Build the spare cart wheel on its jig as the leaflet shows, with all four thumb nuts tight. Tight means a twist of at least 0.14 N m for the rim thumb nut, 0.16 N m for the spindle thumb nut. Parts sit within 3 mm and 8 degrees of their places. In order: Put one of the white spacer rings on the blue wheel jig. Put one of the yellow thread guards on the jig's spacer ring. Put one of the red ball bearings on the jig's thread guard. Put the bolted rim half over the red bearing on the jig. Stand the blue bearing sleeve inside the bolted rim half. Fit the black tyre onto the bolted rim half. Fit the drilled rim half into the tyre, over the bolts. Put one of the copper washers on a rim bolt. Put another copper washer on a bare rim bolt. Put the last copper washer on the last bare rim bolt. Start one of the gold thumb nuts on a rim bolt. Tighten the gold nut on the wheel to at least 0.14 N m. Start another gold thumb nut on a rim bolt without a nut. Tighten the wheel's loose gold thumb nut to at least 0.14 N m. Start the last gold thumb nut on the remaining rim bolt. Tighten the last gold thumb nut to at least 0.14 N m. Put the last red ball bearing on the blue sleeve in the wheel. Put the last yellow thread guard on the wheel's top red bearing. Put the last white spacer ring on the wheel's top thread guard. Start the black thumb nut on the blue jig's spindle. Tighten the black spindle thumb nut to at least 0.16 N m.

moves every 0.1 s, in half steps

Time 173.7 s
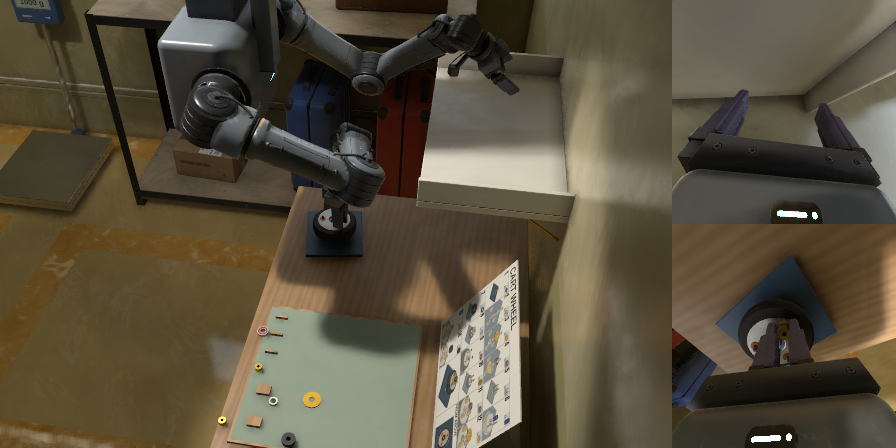C544 R501850614500600500450500413017e511755547 L612755649565571526496469595094e524771681

hold
R499500502500502500500
hold
hold
R499500502500524500500e508484506
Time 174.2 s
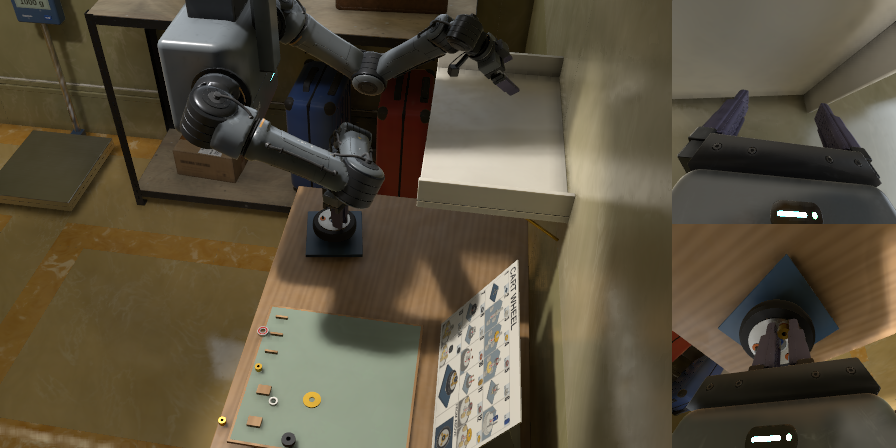C544 R501850614500600500447500415017e510755547 L612755648565571526496469595094e524771681

R499500502500548500500e508484506
R502500501500554500500
R502500501501554498500
R502502501501554498500e503496499
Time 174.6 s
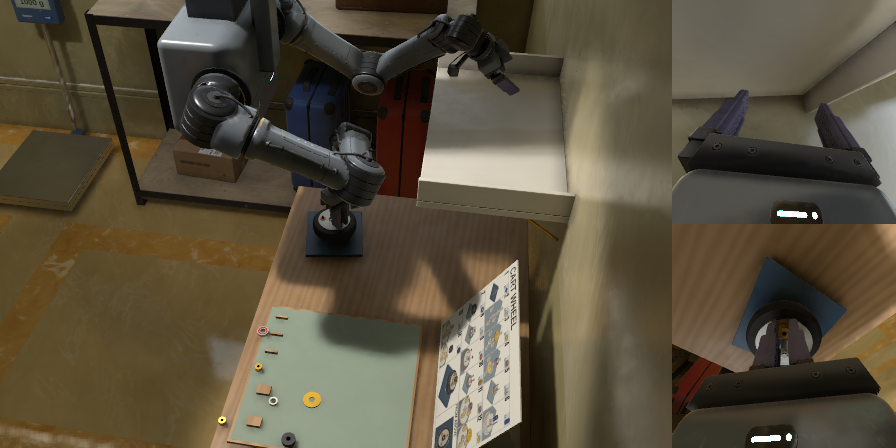C544 R501850614500600499422500437016e511755547 L612755649565571526496469595094e524771681

R500500500500554500500e507488504
R502500501500550500500
R502500501500542500500
R502500501500526500500
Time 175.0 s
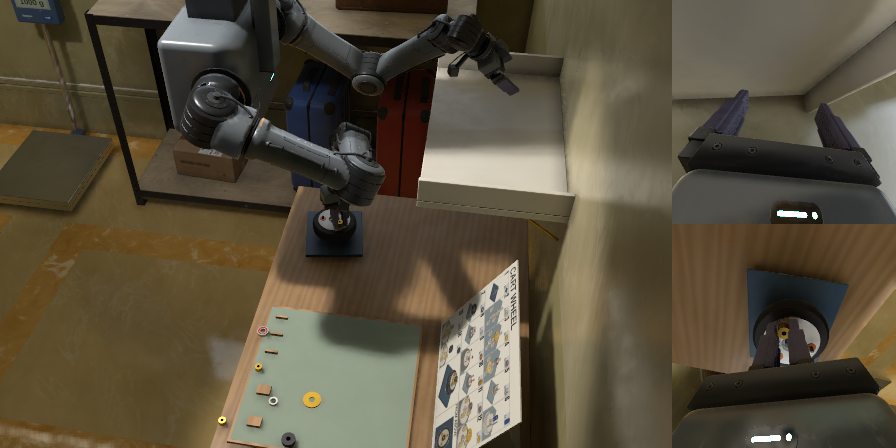C544 R500850614500600499405500470017e511755547 L612755649565571526496469595094e524771680

hold
hold
R502500501501500498515
R502500501501500498508
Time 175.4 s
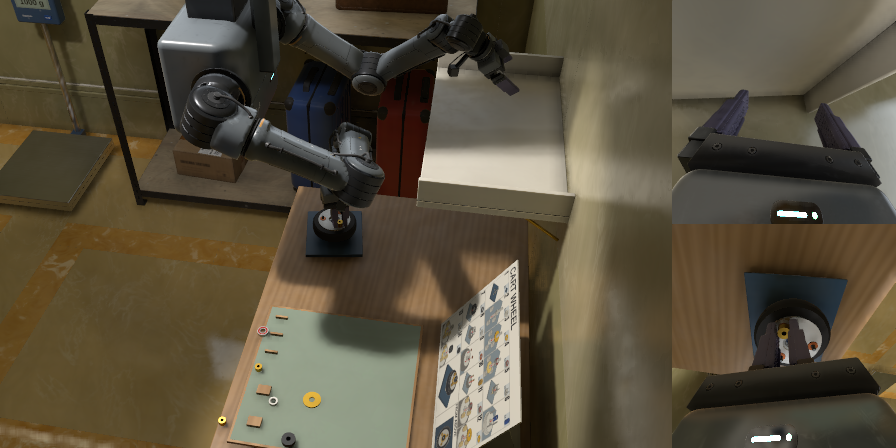C544 R500850614500600500403500477017e511755547 L612755648565571526496469595094e524771680

hold
hold
hold
hold
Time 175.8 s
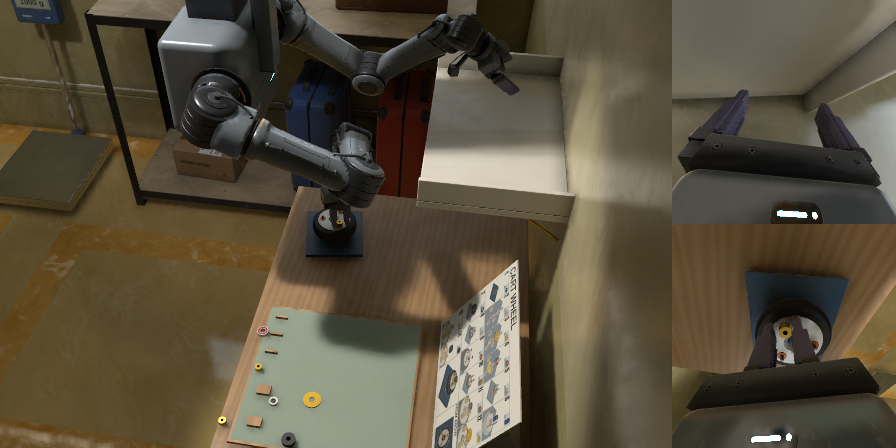C544 R501850614500600500403500477025e511755547 L612755649565571526496469595094e524771681

R498498499
R500484500e512476504
R499468497e518458505
R493464483500494500500e515460490
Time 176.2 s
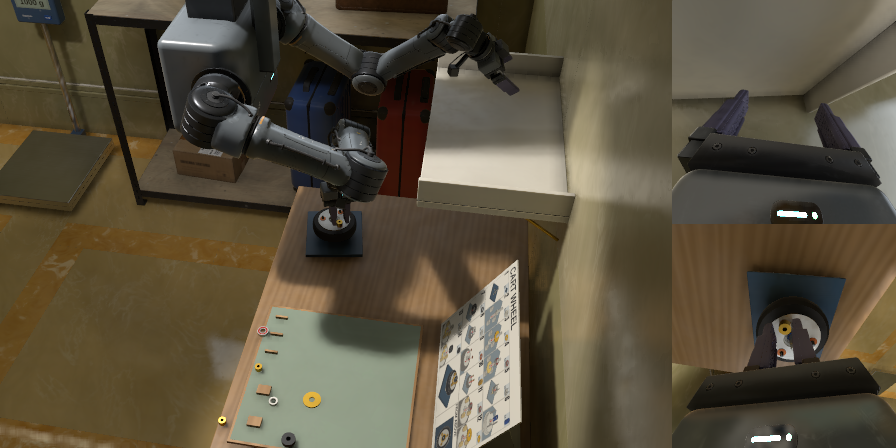C544 R501847614501600500403501477025e513750547 L612755649565571526496469595094e524771681

R483472464499490502500e511462474
R470486437499488502500e504470450
R464496415500488500500
R460504406500486500500
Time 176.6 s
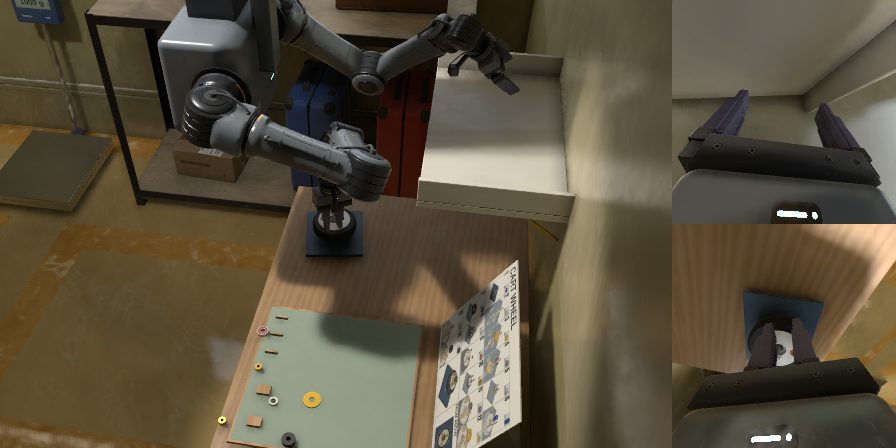C544 R495843601500600500405500469025e513744537 L612755649565571526496469595094e524771681

R458508405500486500500
R459508408500486500500
R460508406500484500500e464486410
R460510406500486500500e452488407
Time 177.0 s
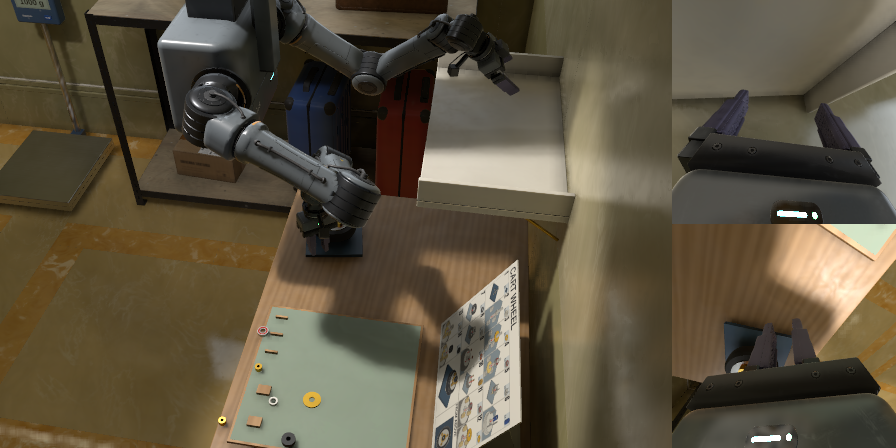C544 R485845581501600500409500458025e506743517 L612755649565571526496469595094e524771681

R460510406499486502500e426506392
R457510407499486502500e399514380
R458508405500486500500e375508381
R458508405500484500500e359498391
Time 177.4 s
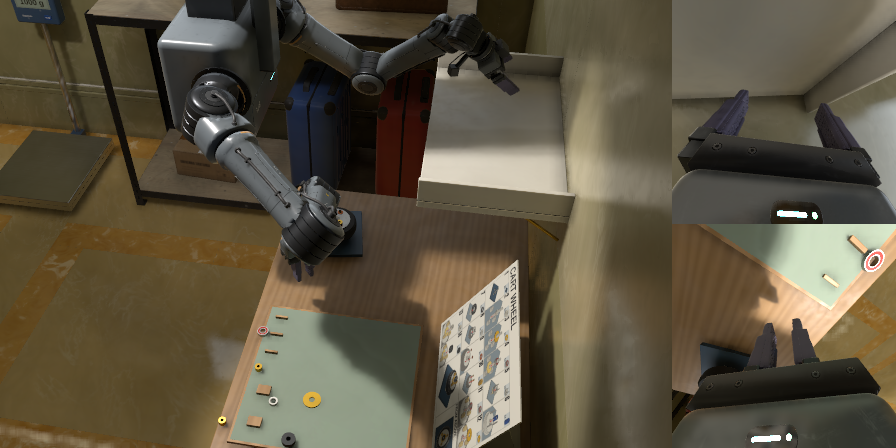C544 R475847560500600500414500449025e484744492 L612755649565571526496469595094e524771681

R461510404500484500500e353482406
R460510406500486500500e351470423
R458508405500486500500e350462440
R458508405500484500500
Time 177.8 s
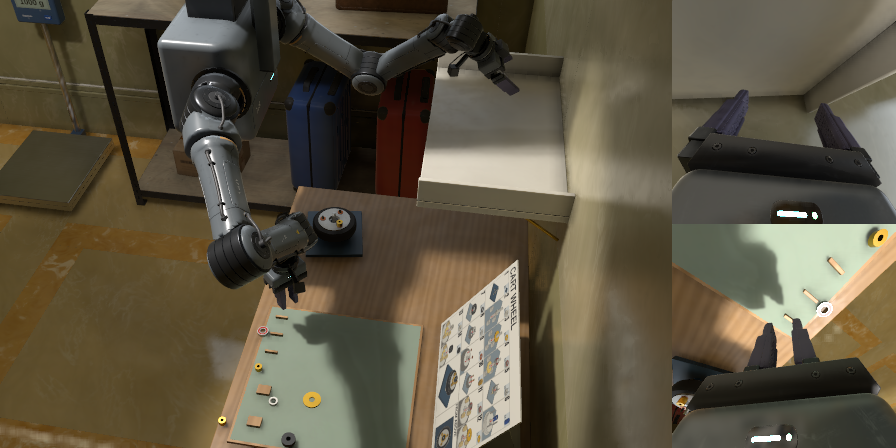C544 R466849539499600500420499440025e451738476 L612755649565571526496469595094e524771681

R459508403501484498500
R460510406501484498500
R459508408500484500500
R464508415498486499500
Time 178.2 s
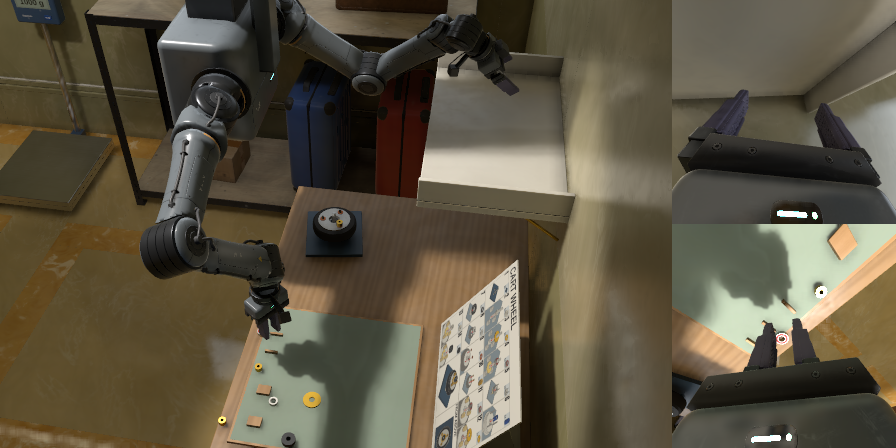C544 R456850518500600500428500431025e426727472 L612755649565571526496469595094e524771681

R466506423498488499500
R476504444500492500500
R487502466500494500500
R494502486
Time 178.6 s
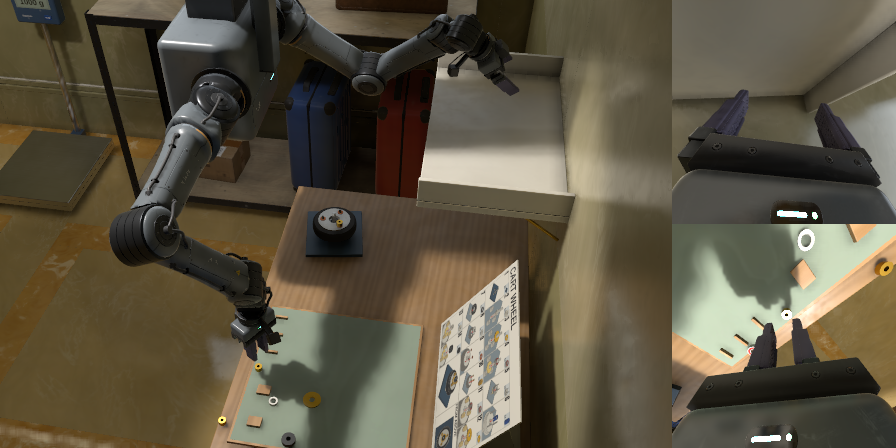C544 R451851506500600500433500426025e416722474 L612755648565571526496469595094e524771681

hold
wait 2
R500500500500500500507
hold
hold
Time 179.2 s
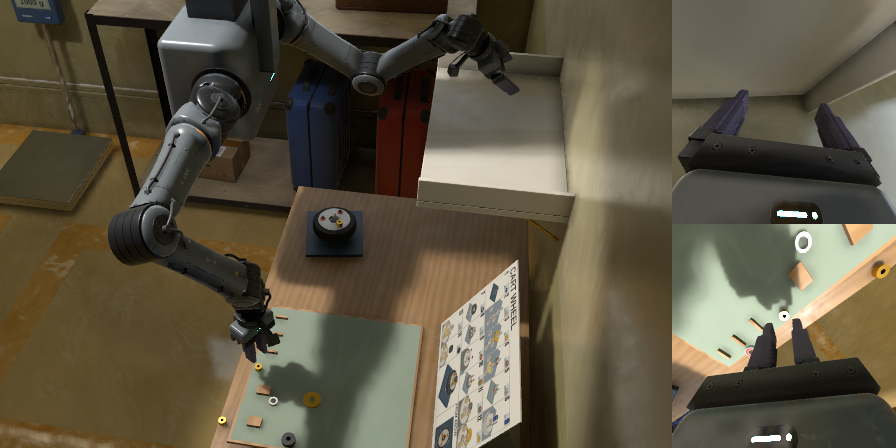C544 R450852505500600500433500425025e415722474 L612755649565571526496469595094e524771681

hold
hold
hold
R500506500
R500518500
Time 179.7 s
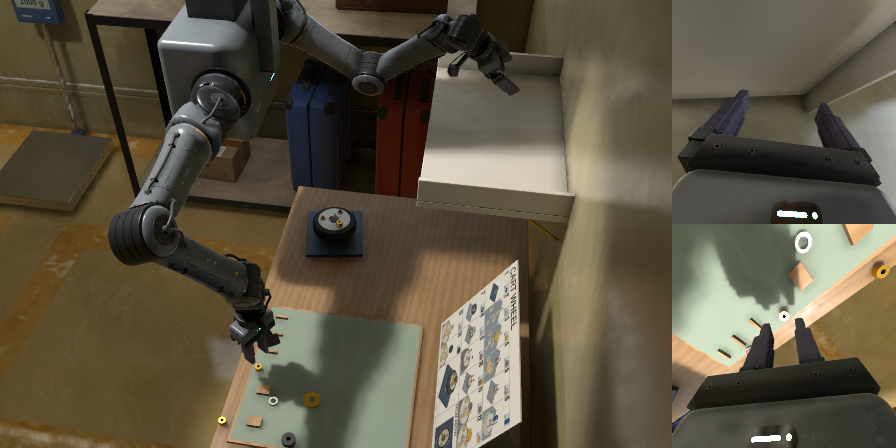C544 R450852505500600500433500426032e416722474 L612755649565571526496469595094e524771681

R500530500
R501538498
R501540498
R500536500
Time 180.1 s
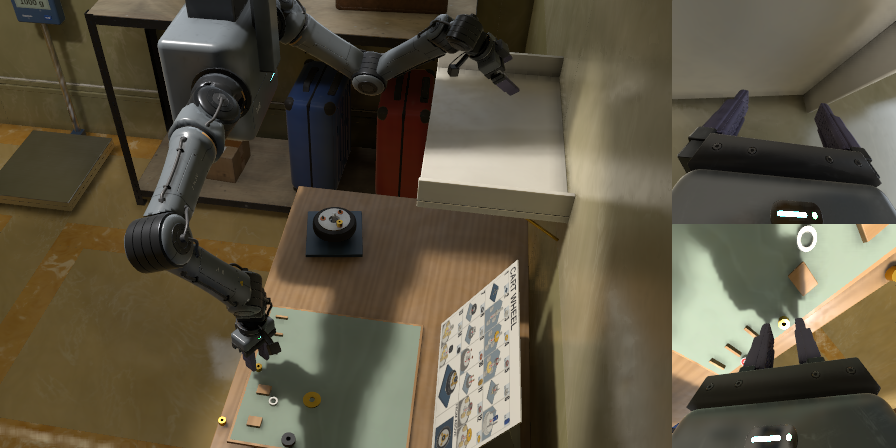C544 R450860505500600500433500425032e422726473 L612755649565571526496469595094e524771681

R500528500
R500522500
R500514500
hold
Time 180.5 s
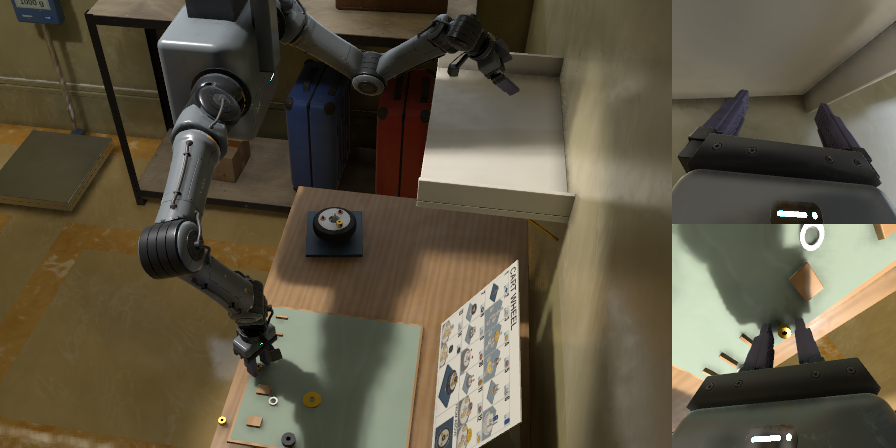C544 R450865505500600500433500425032e427730473 L612755649565571526496469595094e524771681

hold
hold
R500500500500500500477
R497500501
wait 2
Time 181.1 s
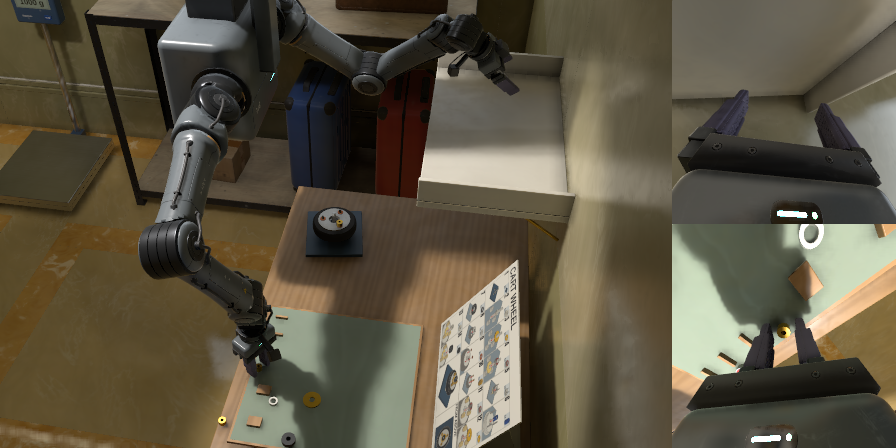C544 R450865505500600500433500425032e427730473 L612755649565571526496469595094e524771681

hold
hold
hold
hold
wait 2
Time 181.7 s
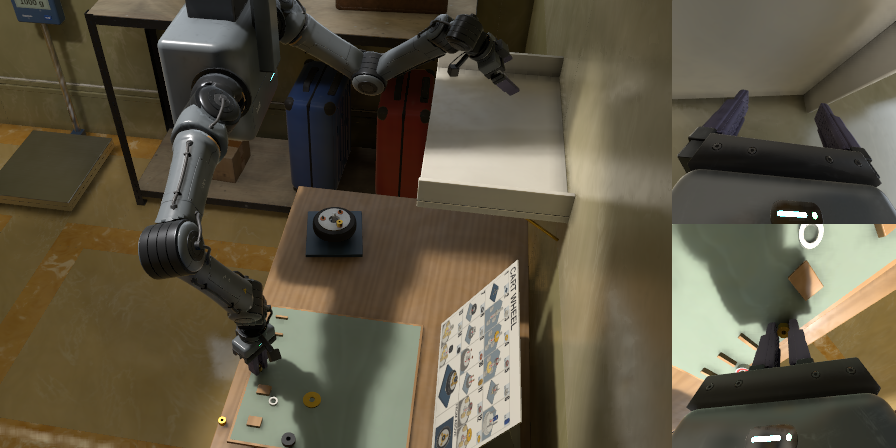C544 R450865505500600500433500426017e427730473 L612755649565571526496469595094e524771681

R500490500
R500474500
R504456514
R513440539500498500500
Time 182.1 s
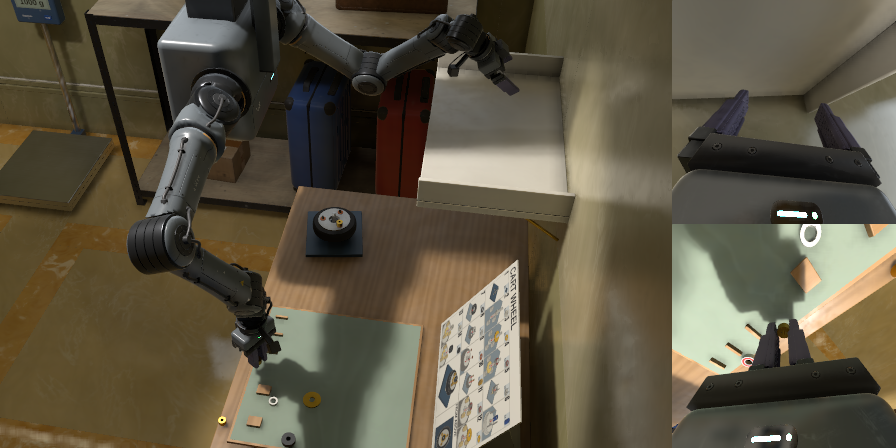C544 R451858507500600500433500425017e423727473 L612755648565571526496469595094e524771681

R521440563500496500500
R526456582
R530472593500498500500
R531482598
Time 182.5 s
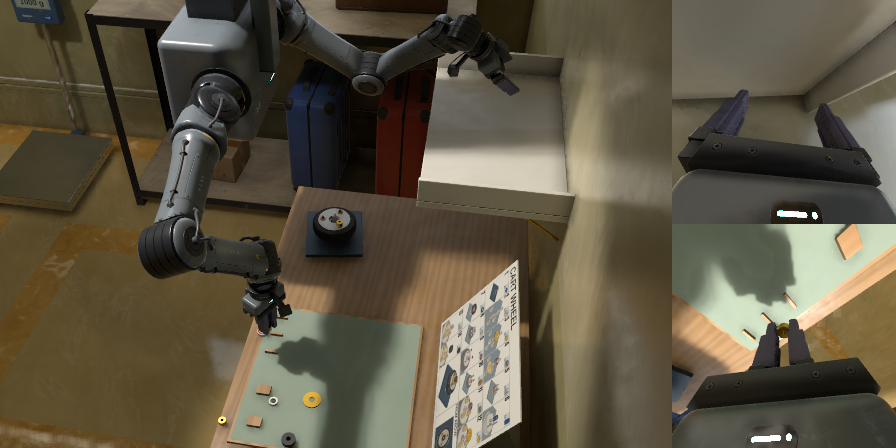C544 R457849526500600500435500424017e427729472 L612755649565571526496469595094e524771681

R531488598502498501500
R531494598502496501500
R531496598
R529496599
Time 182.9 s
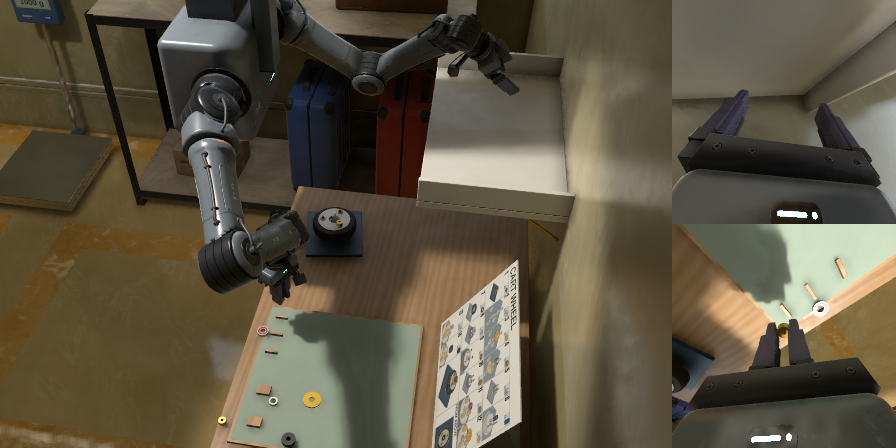C544 R463847545500600500437501423017e450743477 L612755649565571526496469595094e524771681

R529494599500498500500
R531494598
R531496598497498501500e628556605
R530496600e634530622
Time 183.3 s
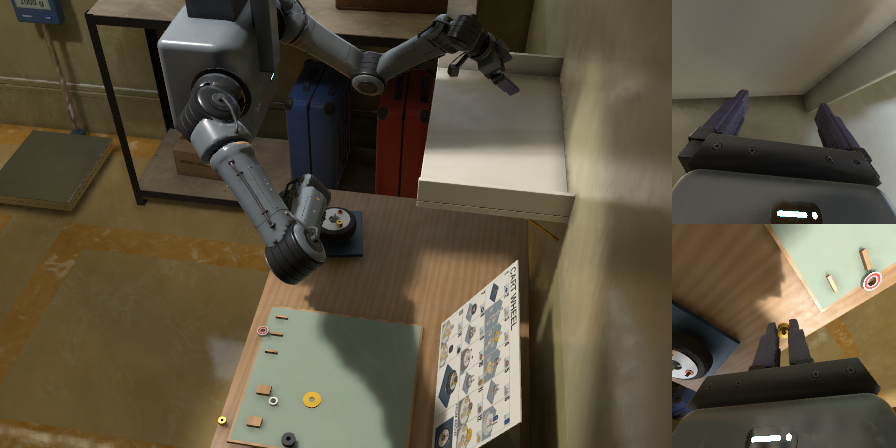C544 R470846566500600500438500422017e479757495 L612755648565571526496469595094e524771681

R530494600500498500500e632494630
R530494597e619472634
R530494597499498502500e596468635
R529494599e573464630
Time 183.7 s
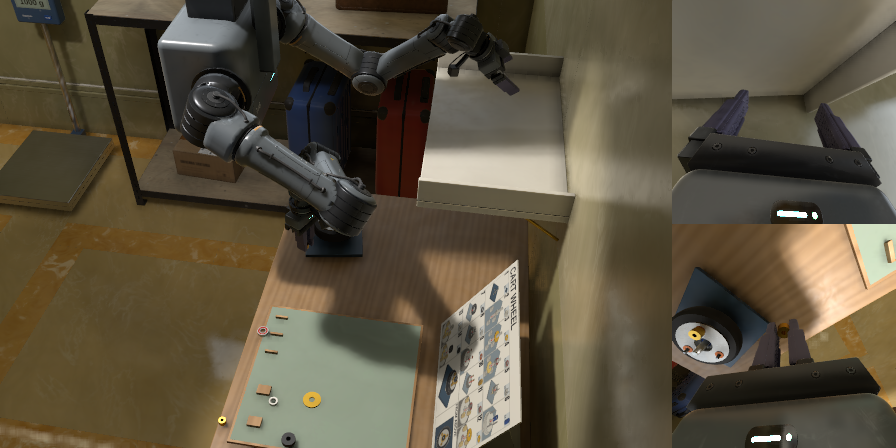C544 R477845588500600500439500421017e505753524 L612755649565571526496469595094e524771681

R529494599502498501500e552466619
R529494599
R529494595500498500500e521484597
R525494588500496500500e518474594
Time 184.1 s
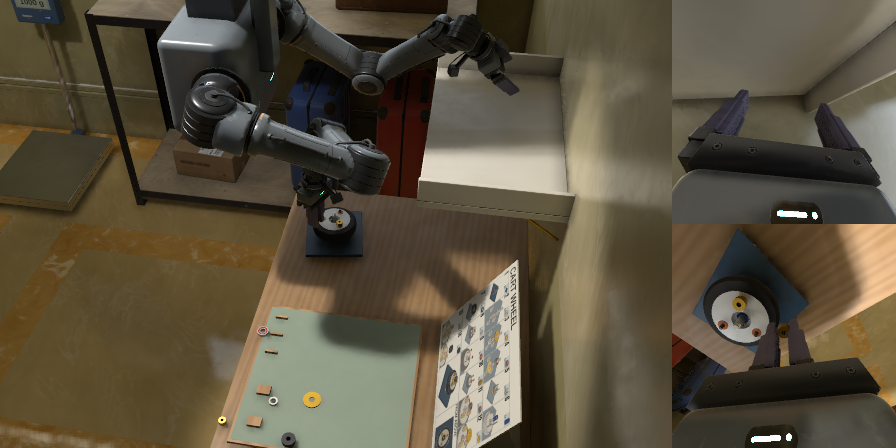C544 R485844612500600500441500420017e514748548 L612755649565571526496469595094e524771681

R521496570e509482568
R515498544
R507498524
hold
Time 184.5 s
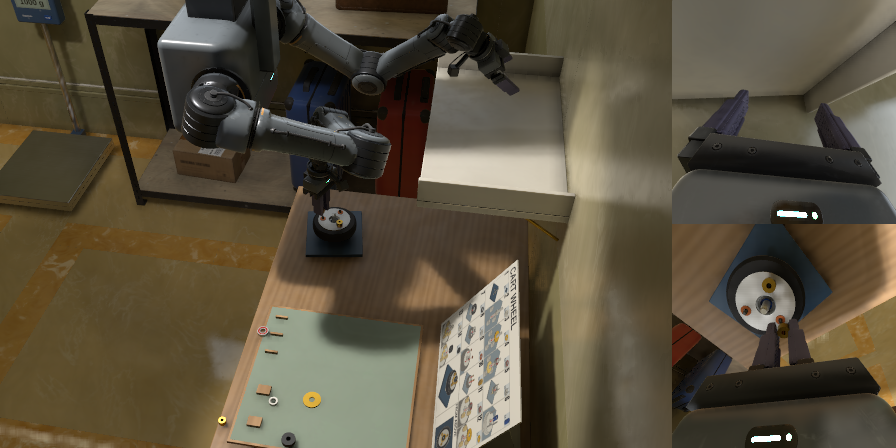C544 R488843621500600500441500419017e515746559 L612755649565571526496469595094e524771681

hold
hold
R502510501
R504518505
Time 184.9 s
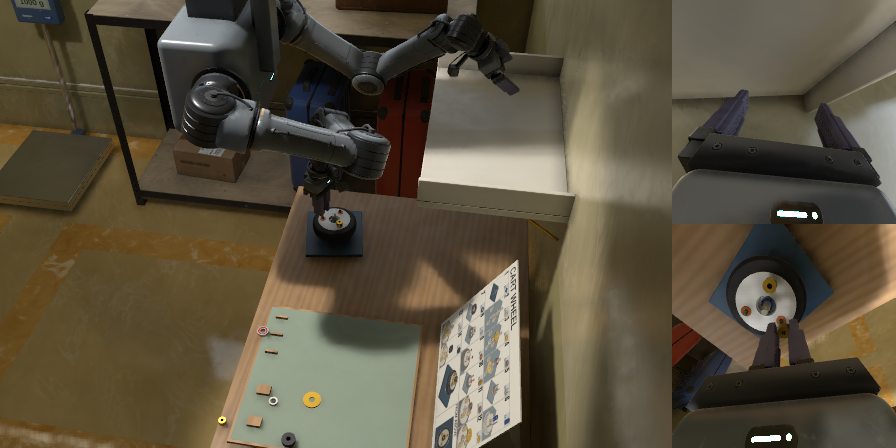C544 R488845621500600500441500419017e515746559 L612755649565571526496469595094e524771681

R503520506
R503520504
R499516502
R500512500
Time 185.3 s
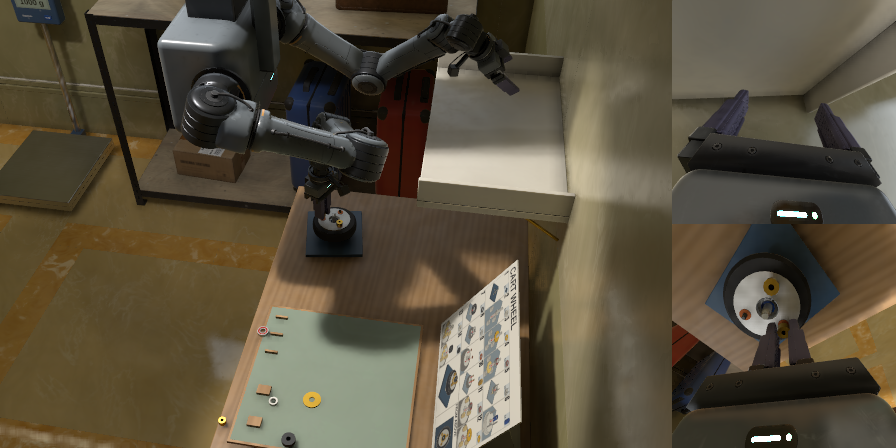C544 R488849622500600500441500419017e514749560 L612755649565571526496469595094e524771681

hold
R500502500
hold
hold
R500502500500516500500
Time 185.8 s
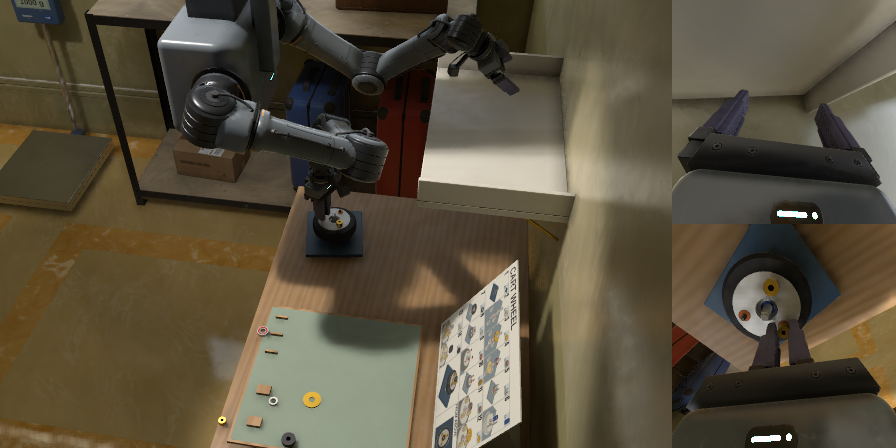C544 R488849622500600500440500420017e514749560 L612755649565571526496469595094e524771681

R500504500500538500500
R500504500500568500500
R500502500500594500500e489528487
R501502498500606500500e496510495
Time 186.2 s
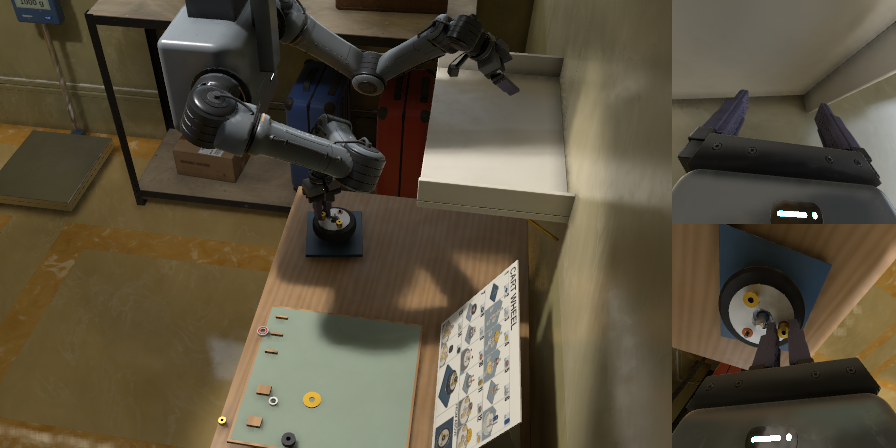C544 R488849622500600500406500465017e512754558 L612755649565571526496469595094e524771681

R501502498500608500500e497506496
R501502498500608500500e499500502
R500502500500608500500e501500503
R500502500500608500500e501498503
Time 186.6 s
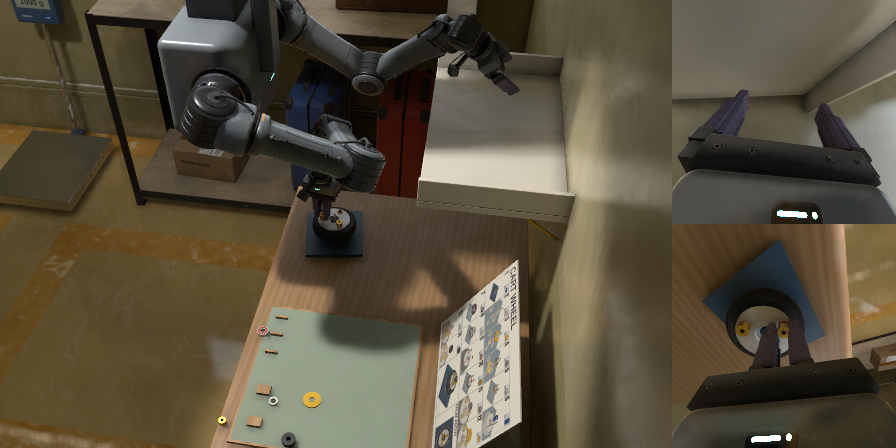C544 R488850622500600500411500546017e512754557 L612755649565571526496469595094e524771681

R500502500500604500500
R500502500500596500500e490522490
R500502500500580500500
R500502500500546500500
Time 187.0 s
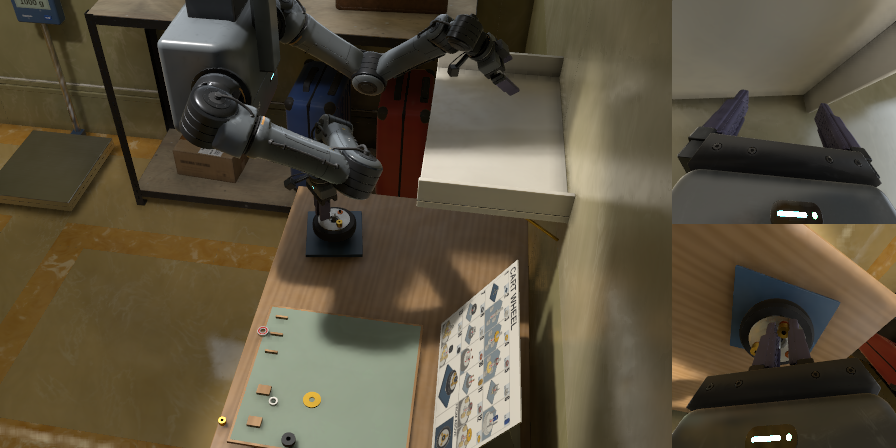C544 R488850622500600500454500589017e510757556 L612755649565571526496469595094e524771681

R500502500500516500500
hold
hold
R500500500500500500500
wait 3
R500500500500498500515
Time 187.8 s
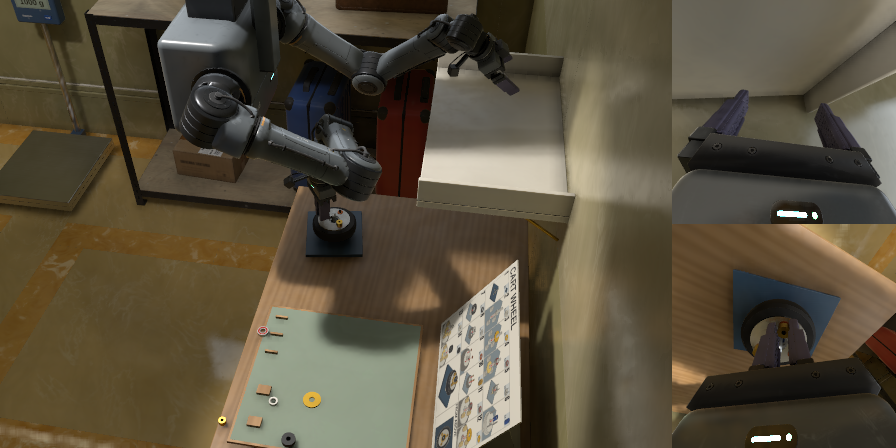C544 R488850622500600500461500592017e510758556 L612755649565571526496469595094e524771681

R500500500500500500508
R500500500500500500500
hold
hold
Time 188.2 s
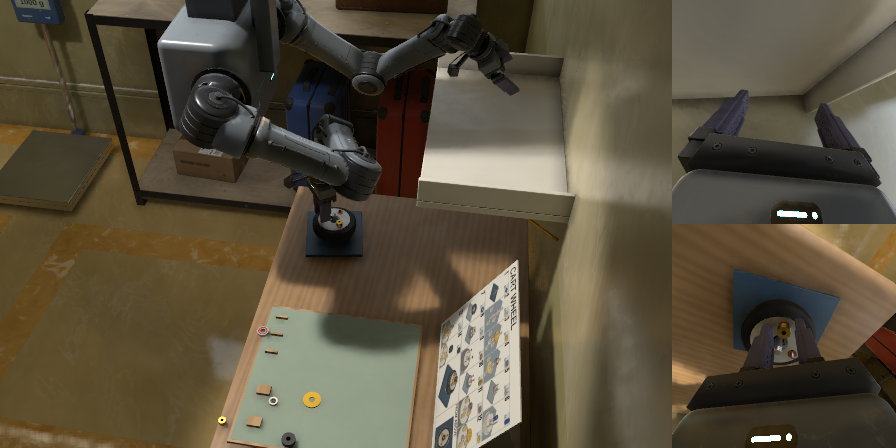C544 R488850622500600500460500592025e510758556 L612755649565571526496469595094e524771681

hold
R500494500
R500476500e515470506
R501470498500484500500e523452512
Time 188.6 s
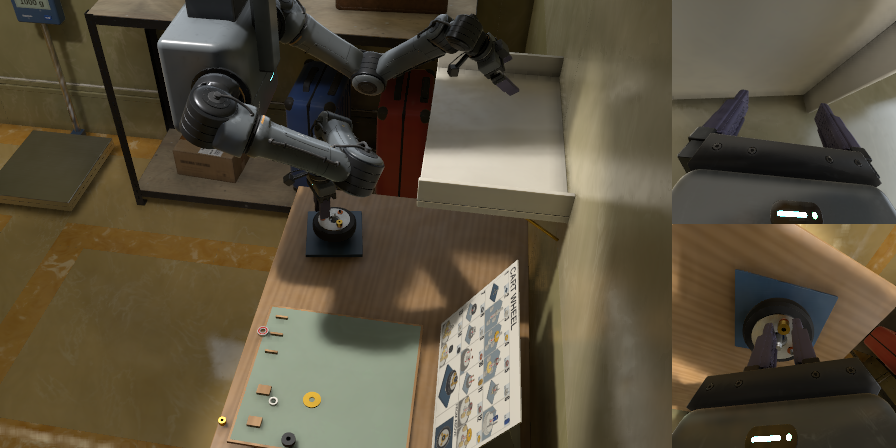C544 R488846622500600500459500591025e511755556 L612755649565571526496469595094e524771681

R501482498500442500500e518458512
R500496500499410502500e513468514
R500500500499400502500
R500500500500398500500
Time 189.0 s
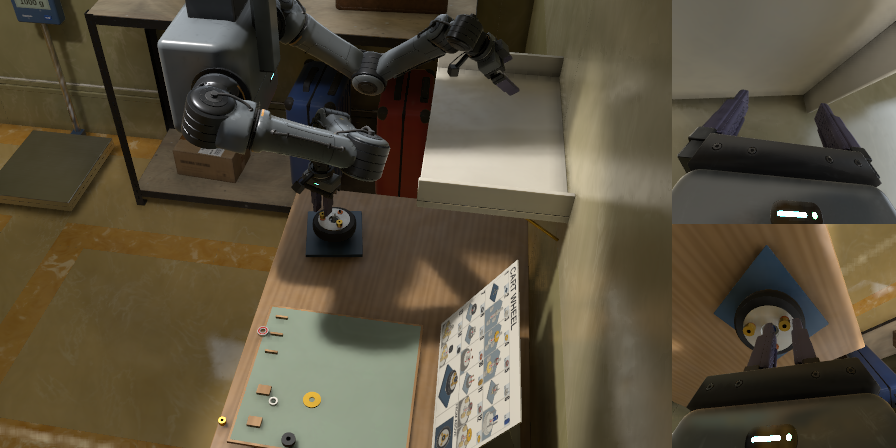C544 R489845622500600500416500555025e514747559 L612755649565571526496469595094e524771681

R500500500500396500500
R500500500500398500500
R500500500500398500500
R500500500500398500500e505480512
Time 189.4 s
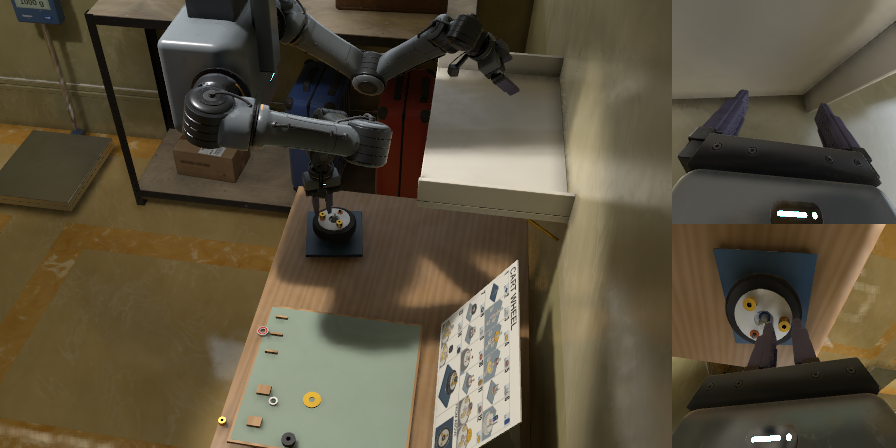C544 R488845622500600500405500470025e516741563 L612755649565571526496469595094e524771681

R500500500500398500500e500498500
R500500500500398500500e499502497
R500500500500398500500e500500500
R502500501500396500500e502496501
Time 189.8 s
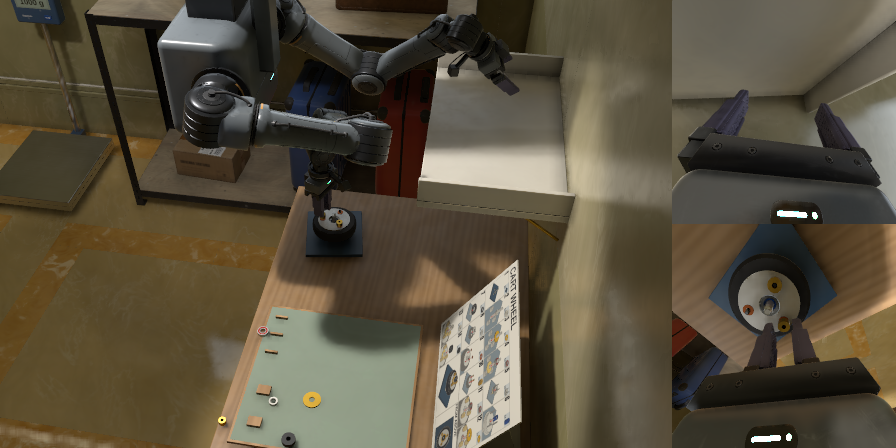C544 R489845622500600500454500411025e516741563 L612755649565571526496469595094e524771681

R500498500500396500500e500500500
R500500500500398500500e500500500
R500500500500398500500e498508495
R500500500500398500500
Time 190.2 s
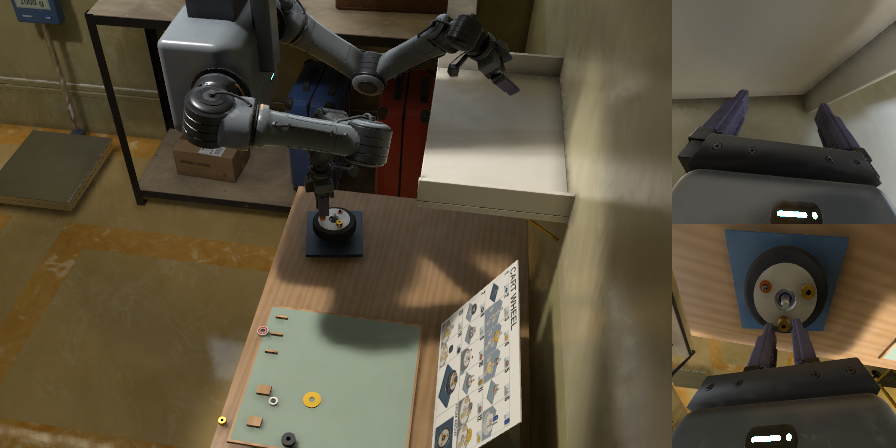C544 R488845622500600500531500405025e516741563 L612755649565571526496469595094e524771681

R500500500500398500500e499504497
R500500500500398500500
R498500499500398500500e499504497
R502500501500396500500
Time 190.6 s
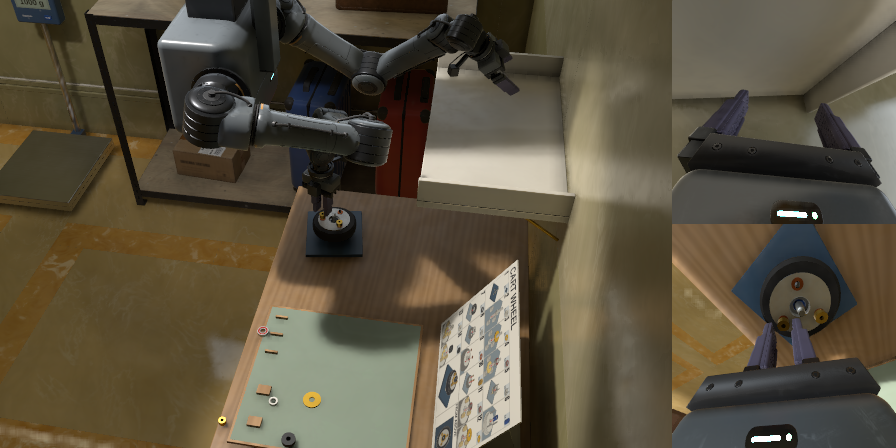C544 R488845622500600500589500454025e516741563 L612755649565571526496469595094e524771681

R500502500500396500500e499504497
R502500501500398500500e500500500
R498500499500398500500e500504496
R500498500500398500500e501498498
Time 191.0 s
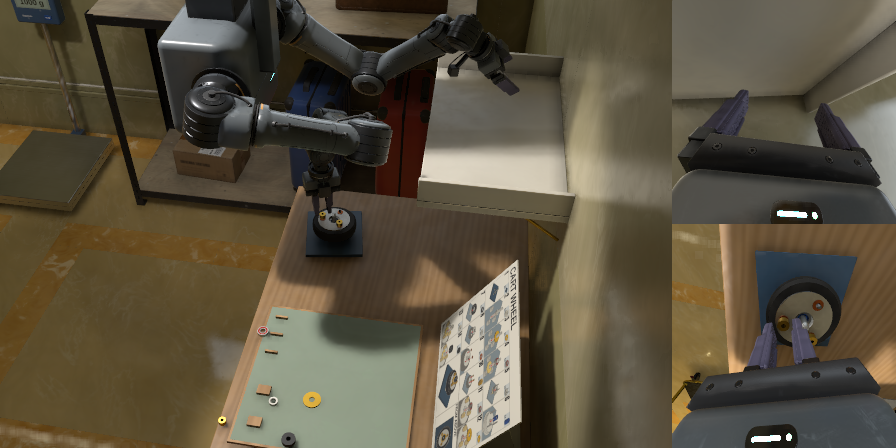C544 R488845622500600500595500531025e516741563 L612755649565571526496469595094e524771681

R500500500500398500500e499502497
R502500501500396500500e501494503
R500500500500398500500e500500500
R500500500500402500500e501496503
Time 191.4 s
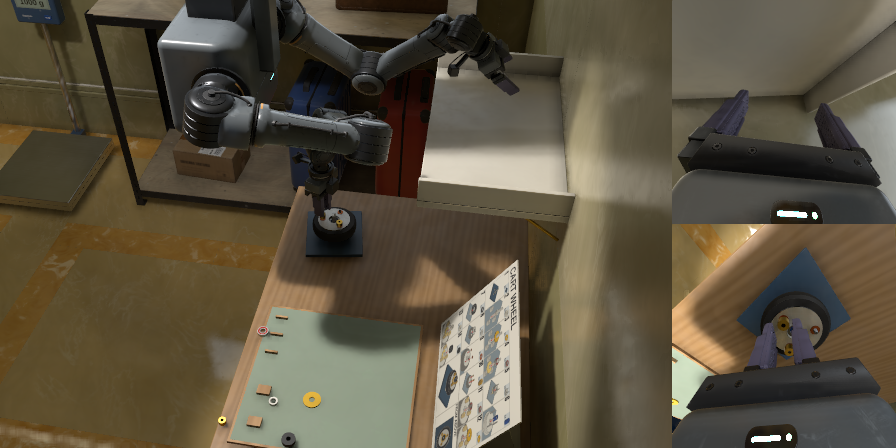C544 R489845622500600500546500589025e516741563 L612755649565571526496469595094e524771681

R498500499499412502500
R500504500500432500500
R500514500500464500500
R500520500
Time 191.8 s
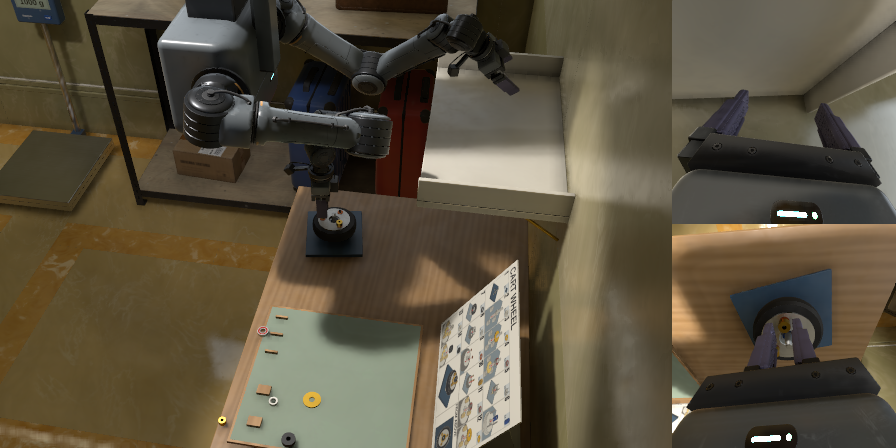C544 R489847621500600500506500600025e517738565 L612755649565571526496469595094e524771681

R500520500
R500514500
hold
R500502500
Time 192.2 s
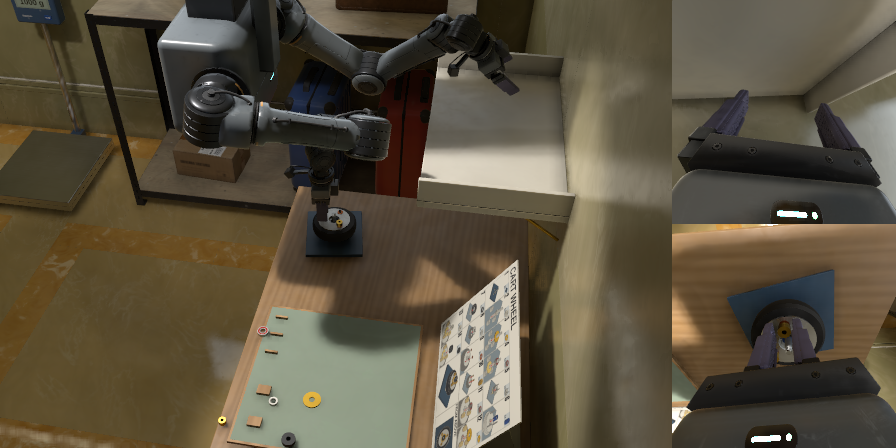C544 R489850622500600500507500600025e516740566 L612755649565571526496469595094e524771681

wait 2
R498500499500500500475
R497500501
hold
R499500502500502500500
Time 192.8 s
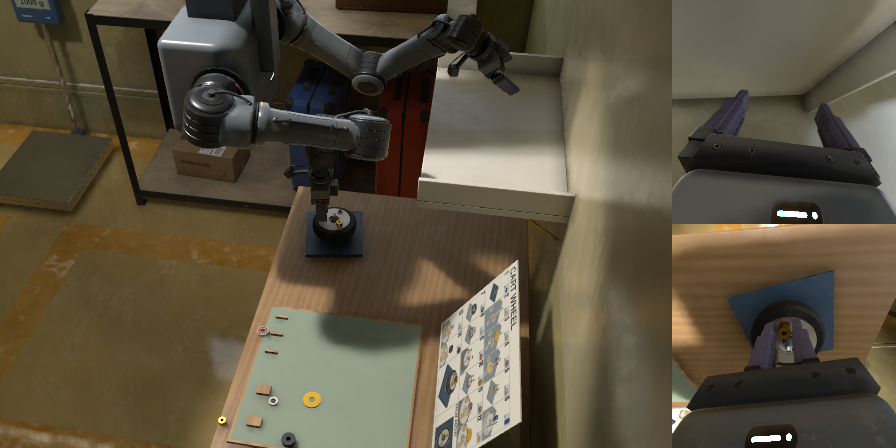C544 R488850622500600500507500600024e516740566 L612755649565571526496469595094e524771681

R500500500500516500500
R500502500500536500500
R500502500500566500500
R500502500500594500500
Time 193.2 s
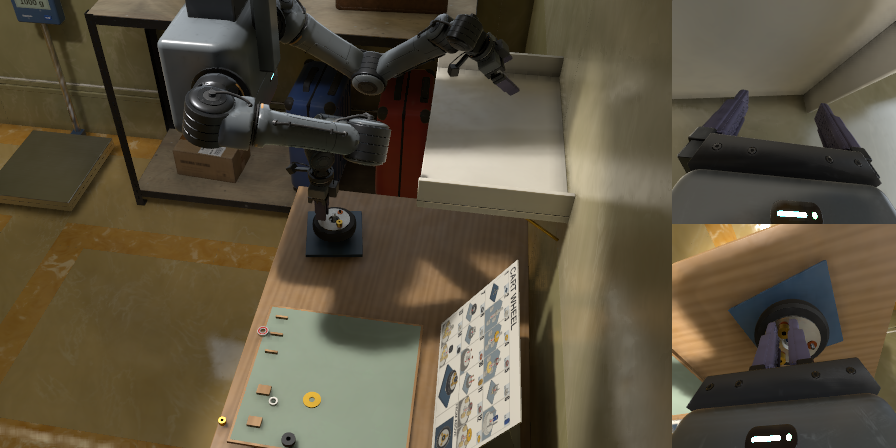C544 R488850622500600500535500594016e515743564 L612755649565571526496469595094e524771681

R500502500500606500500
R500502500500606500500
R501502498500606500500
R501502498500606500500
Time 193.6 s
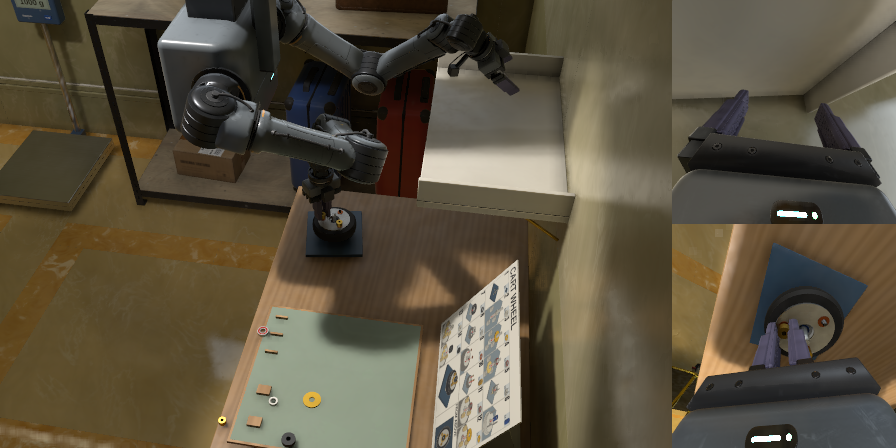C544 R488850622500600500592500540016e513751559 L612755649565571526496469595094e524771681

R501502498500606500500e492518489
R500500500500606500500
R500500500500606500500e500502500
R498500499500606500500e503494504
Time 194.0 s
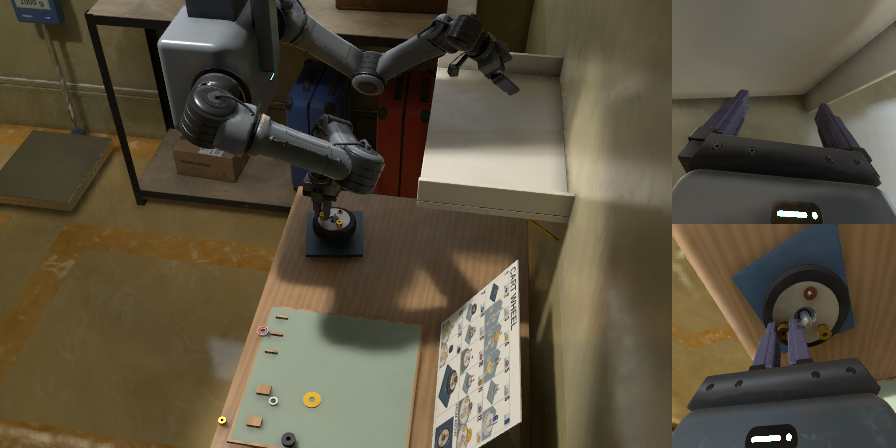C544 R488850622500600500592500461016e512754557 L612755649565571526496469595094e524771681

R498500499500606500500e503494504
R498500499500606500500e499502502
R498500499500606500500e499500502
R500500500500606500500e498502499
